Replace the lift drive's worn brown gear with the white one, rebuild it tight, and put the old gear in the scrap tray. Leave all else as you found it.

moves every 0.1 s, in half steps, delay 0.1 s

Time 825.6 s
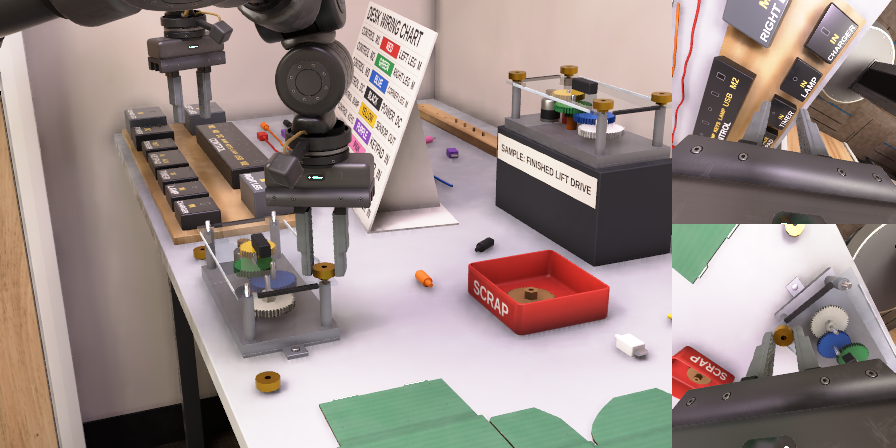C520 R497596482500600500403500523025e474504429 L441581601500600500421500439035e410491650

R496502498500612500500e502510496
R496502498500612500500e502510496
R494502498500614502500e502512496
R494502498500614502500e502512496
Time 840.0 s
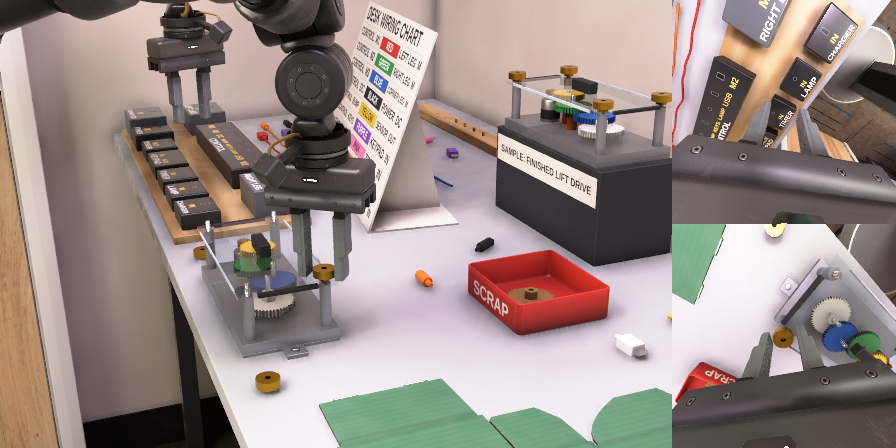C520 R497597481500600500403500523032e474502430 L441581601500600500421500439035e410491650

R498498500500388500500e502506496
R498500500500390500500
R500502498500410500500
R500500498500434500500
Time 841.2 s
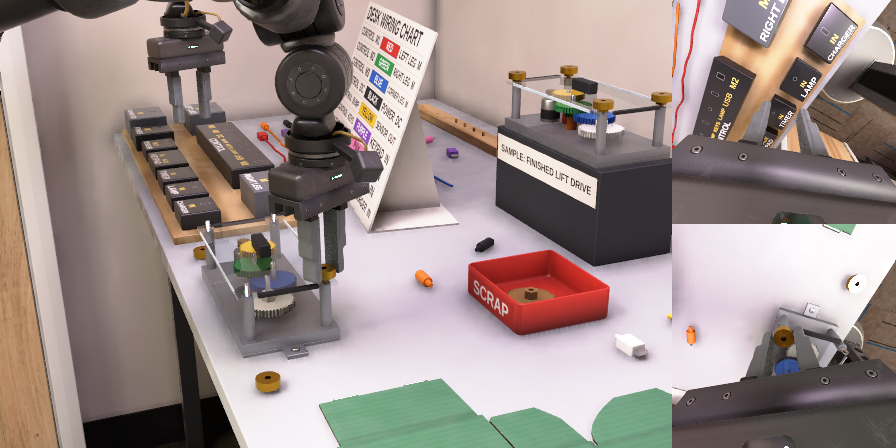C520 R497597481500600500436500423026e474502430 L441581601500600500421500439035e410491650

hold
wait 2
R498498500500514500500
R498498498500530500500
R498498498500546500500
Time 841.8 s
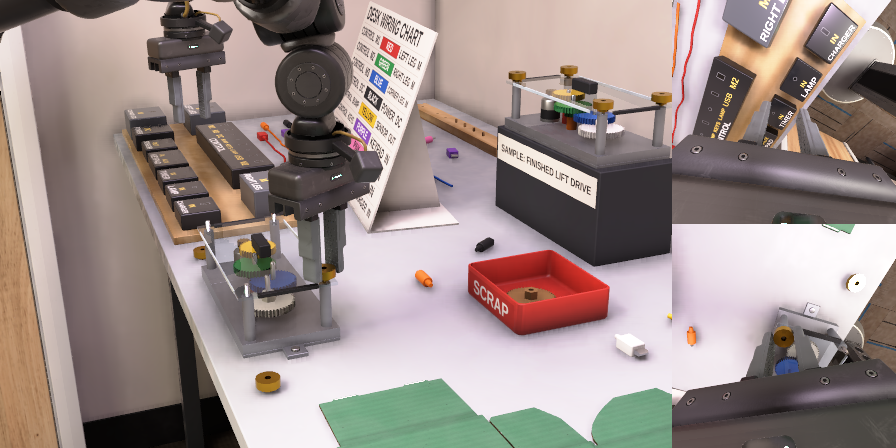C520 R497597481500600500434500425025e474502430 L441581601500600500421500439035e410491650

R498498498500558500500
R498498500500566500500
R498498500500568500500e500502500
R498498500500566500500
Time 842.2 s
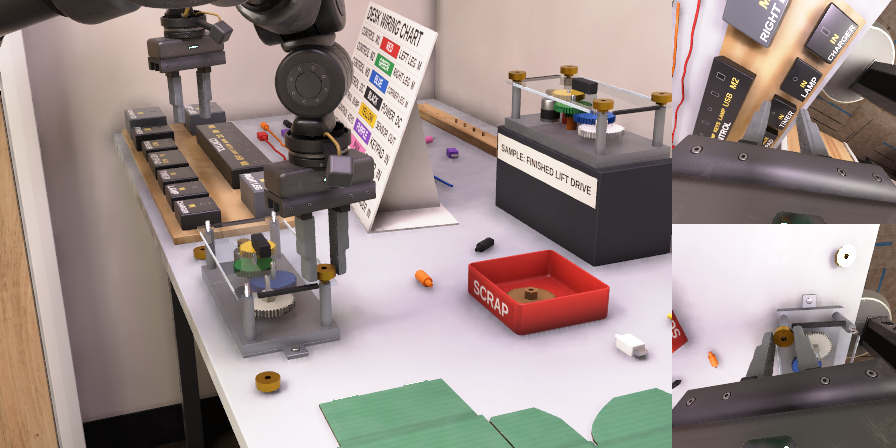C520 R497597481500600500410500456025e474504430 L441581601500600500421500439035e410491650

R498498500500568500500
R498500500500568500500
R498500500500568500500
R498500498500566500500
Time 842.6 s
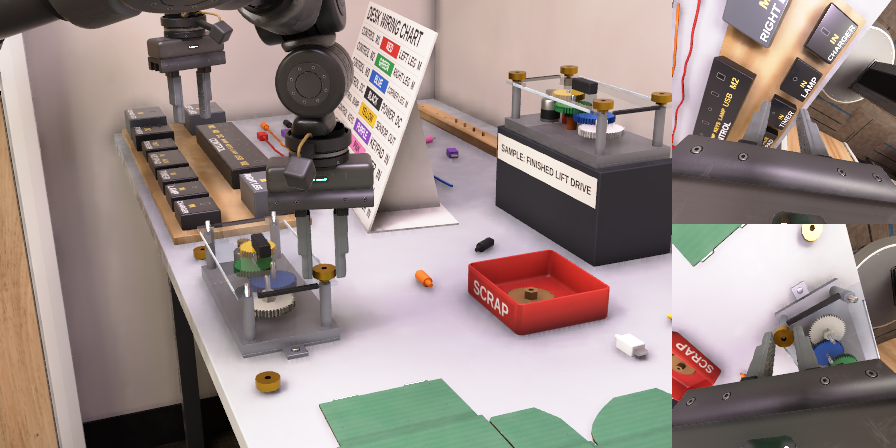C520 R497597481500600500400500502025e474505429 L441581601500600500421500439035e410491650

R498500498500568500500e500502498
R496500498500568500500e500500498
R496500498500568500500
R496500500500566500500
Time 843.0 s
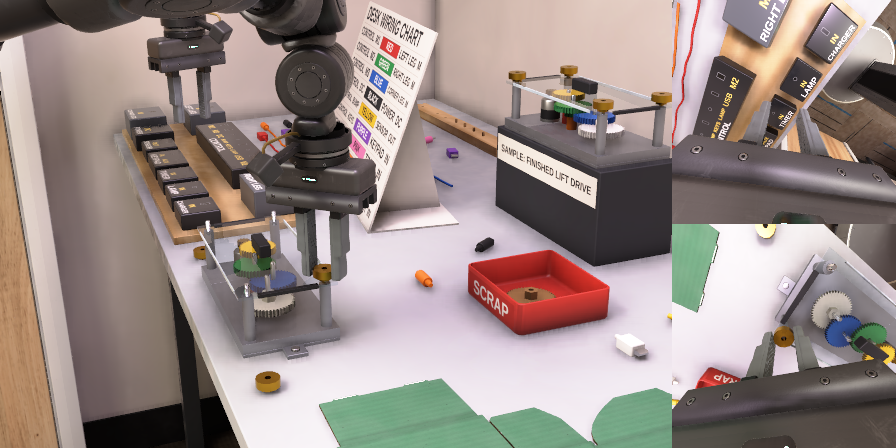C520 R497597481501600500412500547025e475505429 L441581601500600500421500439035e410491650

R496500500500568500500
R496500500500566500500
R496500500500566500500
R496500500500568500500
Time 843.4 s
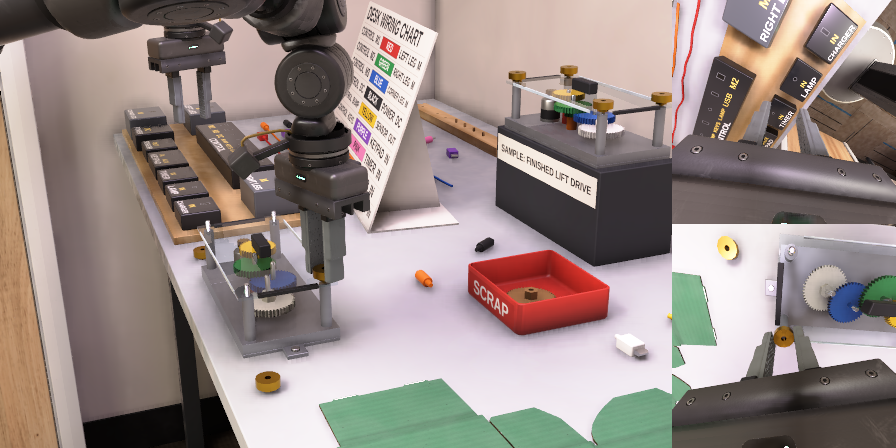C520 R497597481501600500443501582025e475507428 L441581601500600500421500439035e410491650

R496500500500568500500e500500500
R496500500500566502500e498488504
R496500500500566502500e496484506
R496500500500566502500e498492502
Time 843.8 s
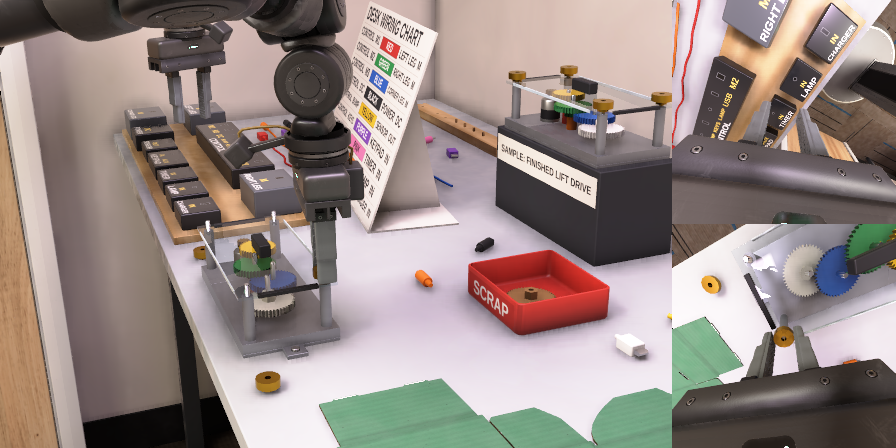C520 R497597481501600500487500599025e475507429 L441581601500600500421500439035e410491650

R496500500500568500500e500500498
R496500500500568500500e502504498
R496500502502566500500e502506498
R496500502502566500500
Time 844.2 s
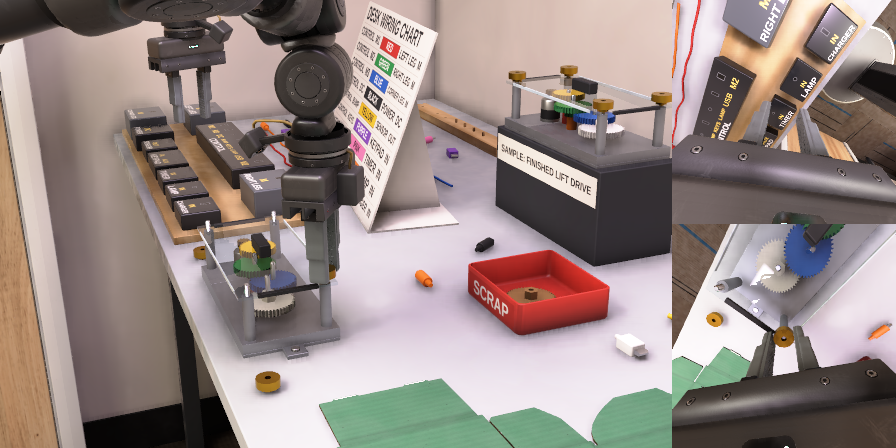C520 R497597481501600499535500594025e475506429 L441581601500600500421500439035e410491650

R496500502500566502500
R496500502500568502500
R496500500500566500500e498494502
R498500500502566500500e496484502
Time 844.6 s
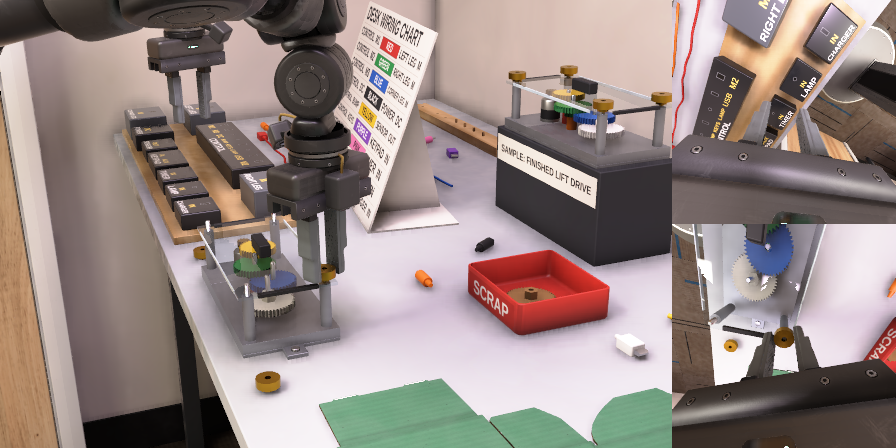C520 R497597481501600499574500568025e475508429 L441581601500600500421500439035e410491650

R498500500500566500506e498490502
R500500498500566500500
R500500496500566500506
R498500496500568500500
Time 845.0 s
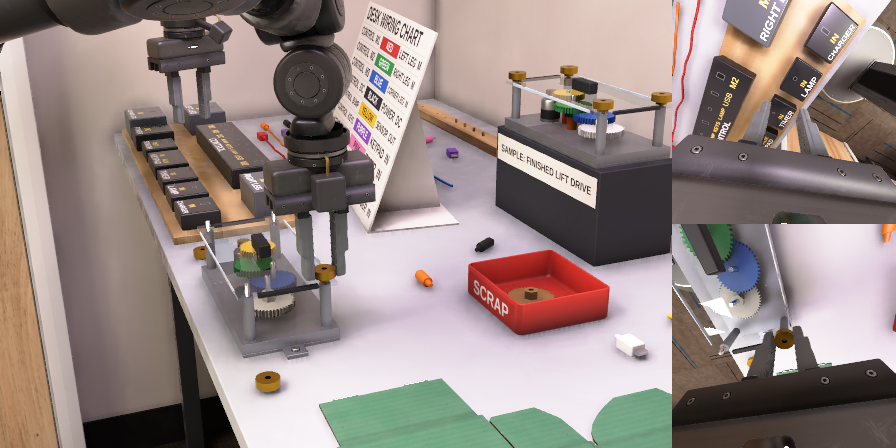C520 R497597482501600500596499527024e475506429 L441581601500600500421500439035e410491650

R498500496500568500500
R498500496500568500500e500502498
R496500496500566500500e498500498
R496500496500566500500e498492500
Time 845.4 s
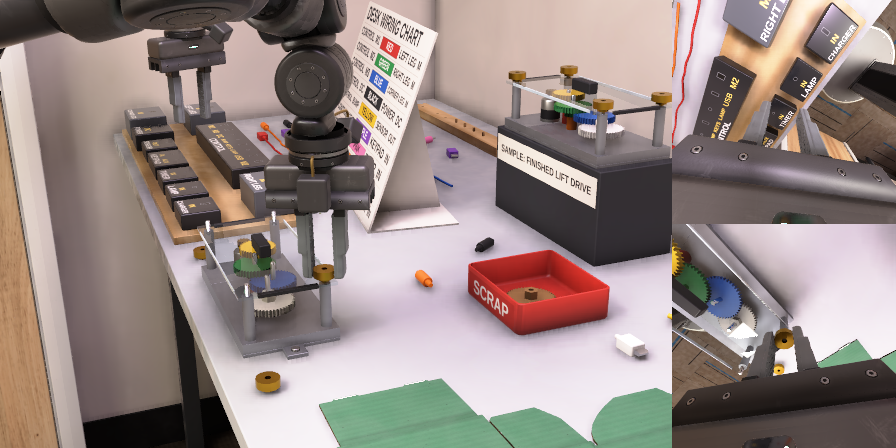C520 R497597482501600500598499479024e475508429 L441581601500600500421500439035e410491650

R496500496500566502500e498486502
R496500496500566502500e498490502
R496498496500564502500
R496498498500550502500
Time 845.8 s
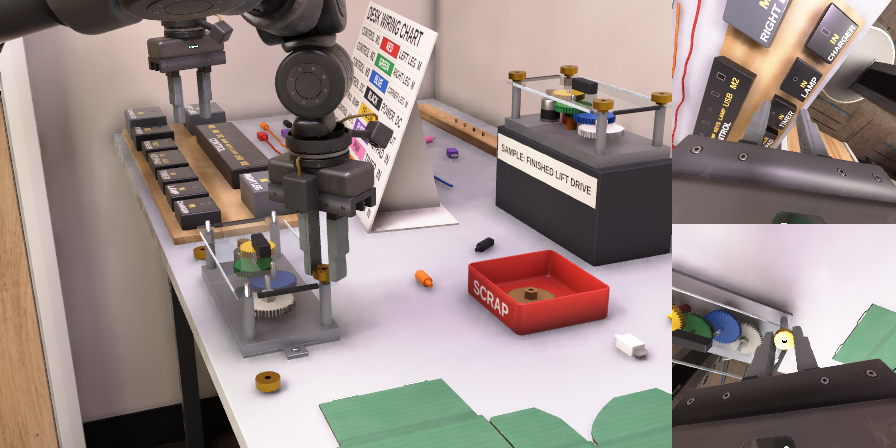C520 R497597482501600500578499437024e475506429 L441581601500600500421500439035e410491650

R494498498500534502500
R498498500500484500500
L498500500
hold
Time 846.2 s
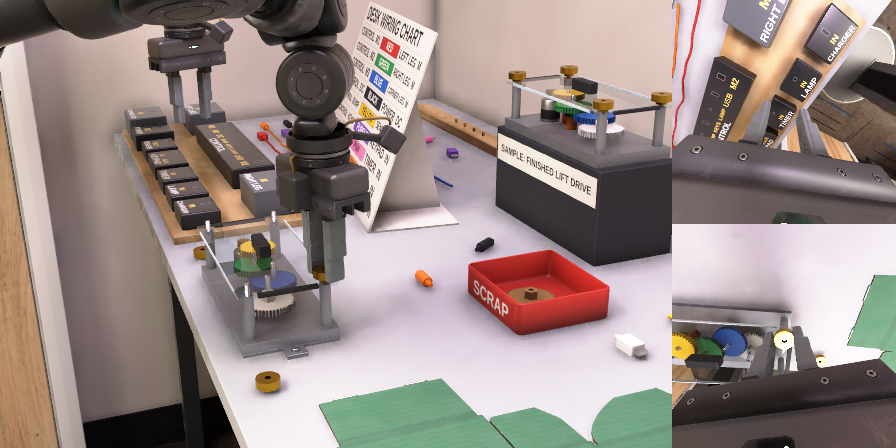C520 R497597481501600500564500423024e475507429 L441581601500600500421500439035e410491650

hold
hold
R498498500500498500492
R498498500500500500500
R498500500500504500500
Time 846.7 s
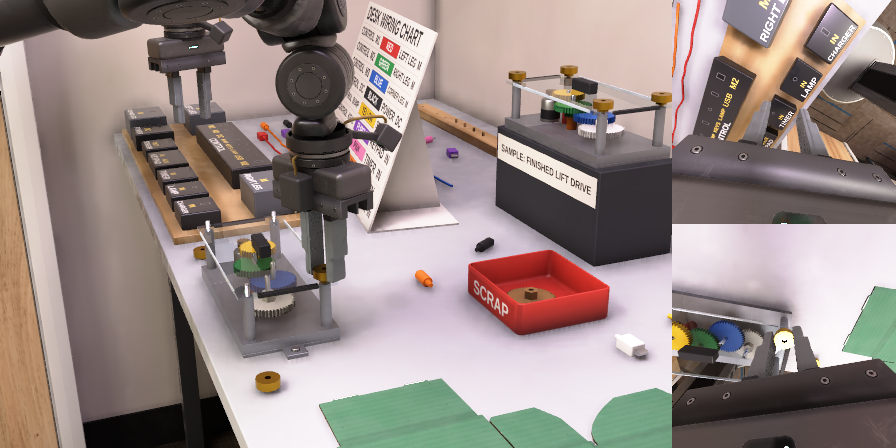C520 R497597481501600500569500428024e475507429 L441581601500600500421500439035e410491650

R498500500500508500500
R498500500500512500500
R498500500500512500500
R498500500500508500500
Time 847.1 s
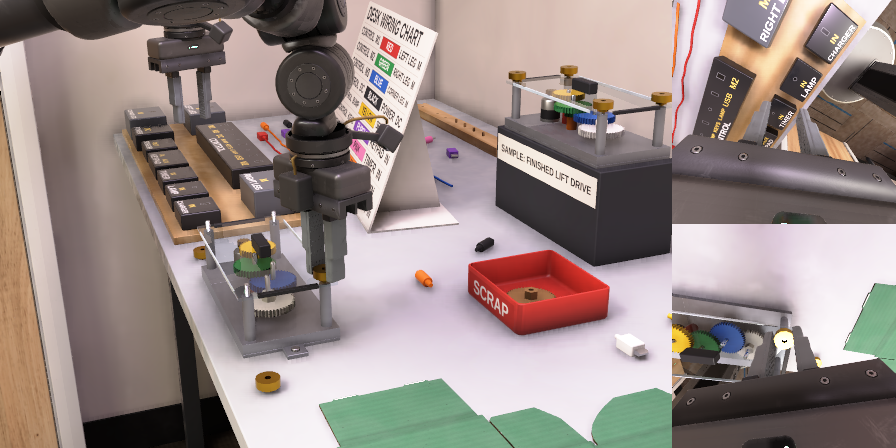C520 R497597481501600500566500425023e475507429 L441581601500600500421500439035e410491650

R498500500500506500500
R498500500500506500500
hold
R498500500500504500500
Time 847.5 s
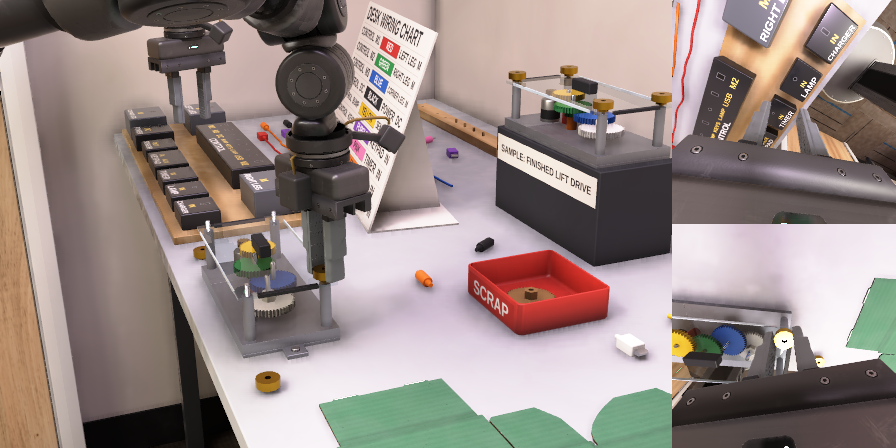C520 R497597481501600500563500422023e475507429 L441581601500600500421500439035e410491650

R498500500500506500500
hold
R498498500500506500500
hold
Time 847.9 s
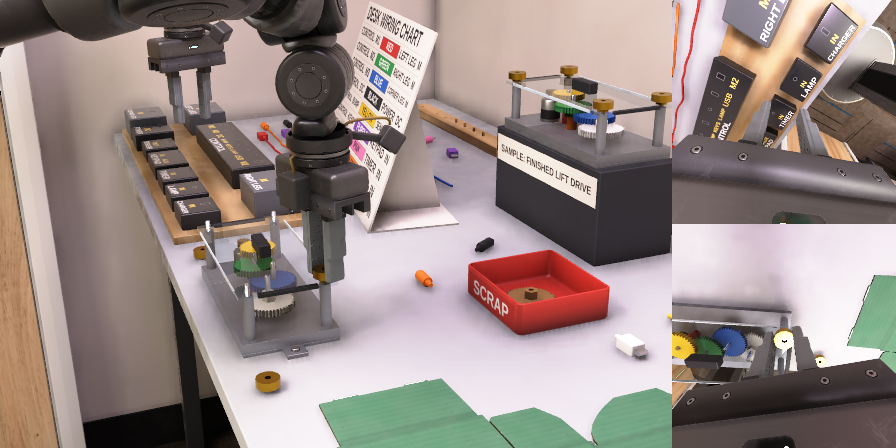C520 R497597481501600500561500420023e475507429 L441581601500600500421500439035e410491650

R498498500500504500500
R498498500500504500500
R498498500500506500500
R498498498500506500500
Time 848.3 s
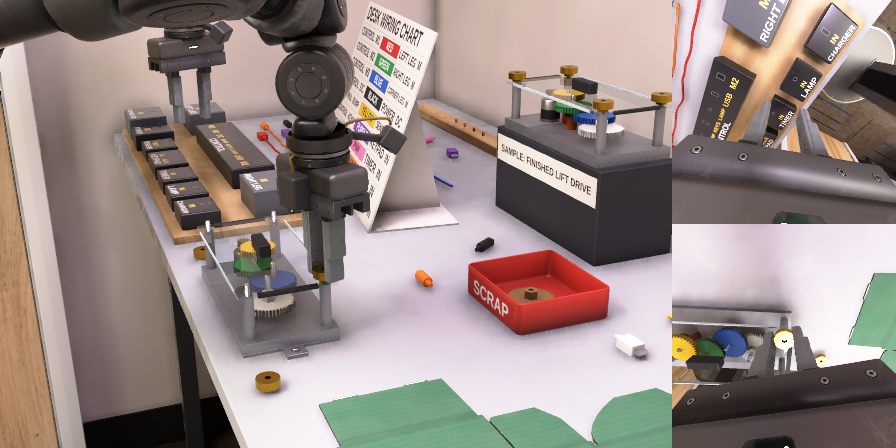C520 R497597481501600500559500419023e475507429 L441581601500600500421500439035e410491650

R498498498500506500500
R498498498500506500500
hold
R498498498500504500500
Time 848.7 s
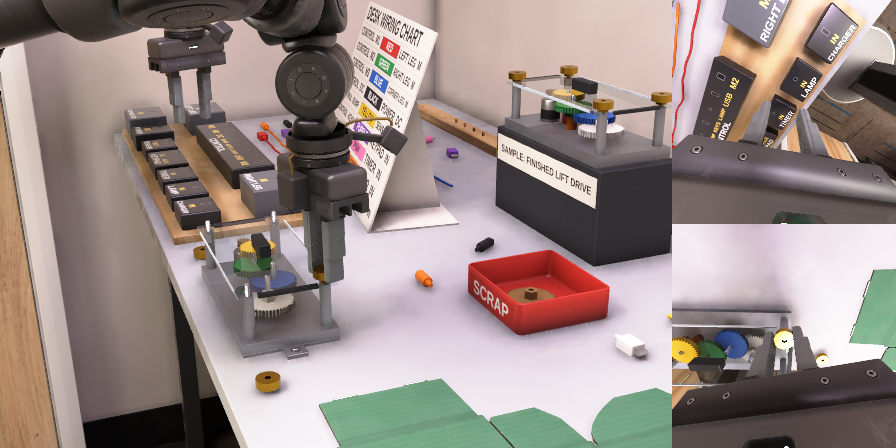C520 R497597481501600500556500417023e475508428 L441581601500600500421500439035e410491650

R498498498500506500500
R498498498500506500500
R498498498500506500500
R498498500500500500500
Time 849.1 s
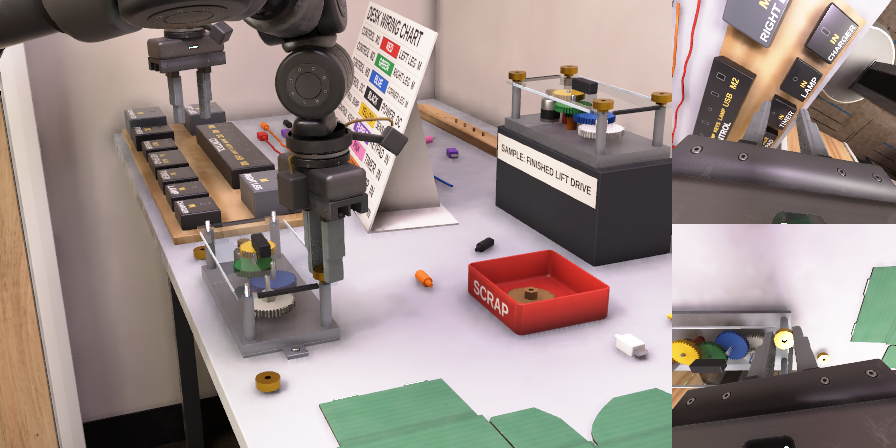C520 R497597481501600500554500416023e475508428 L441581601500600500421500439035e410491650

hold
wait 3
R498500500500504500500
R498500500500508500500
R498500500500512500500
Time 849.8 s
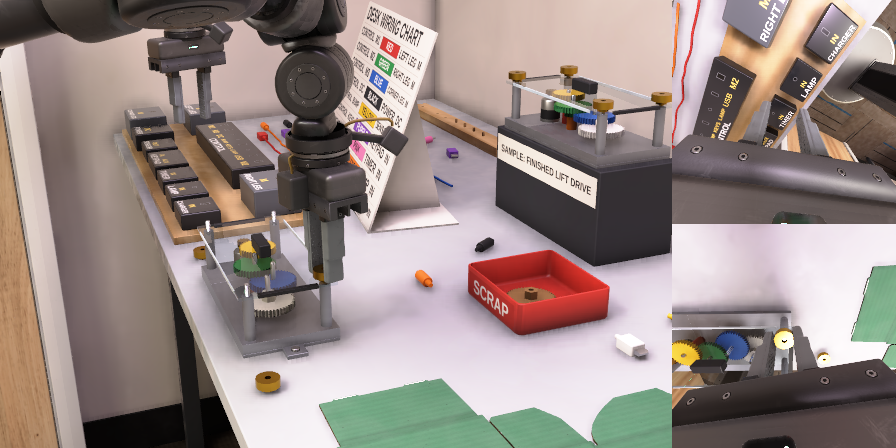C520 R497597481501600500553500415023e475508428 L441581601500600500421500439035e410491650

R498498500500512500500
R500498500500512500500
R500498500500512500500
R500500500500512500500
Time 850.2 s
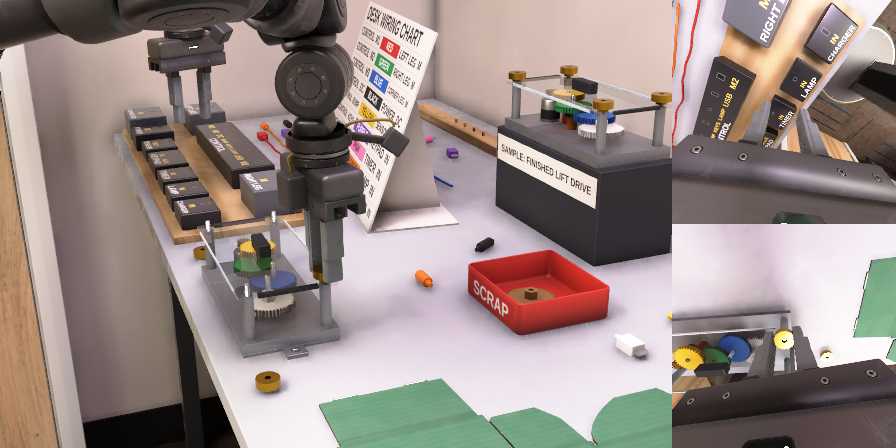C520 R497597481501600500547500412023e475508428 L441581601500600500421500439035e410491650

hold
R500500500500506500500
R500500500500506500500
R500500500500508500500
